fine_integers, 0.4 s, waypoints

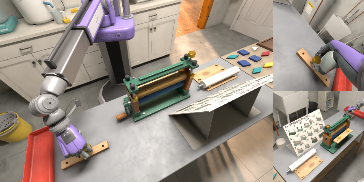R 838 5 74, 0 0 -100, 78 62 0, 24, tips 15 26 122, 24 66 123, 6 66 123, -8 29 64, -17 31 56. Base. Camera 991 240 586, -65 -4 -76, 2 100 -7
83806,463,7377,-13655,-28279,-3,2440,1487,2649,12179,2358,6603,12307,614,6576,12280,-789,2854,6402,-1711,3060,5607,0,0,0

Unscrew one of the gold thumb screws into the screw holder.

83872,405,6606,-13660,-28288,-6,998,1733,4632,11488,2177,5394,12011,596,5712,11969,-804,2866,6283,-1671,3060,5656,-1,1,0
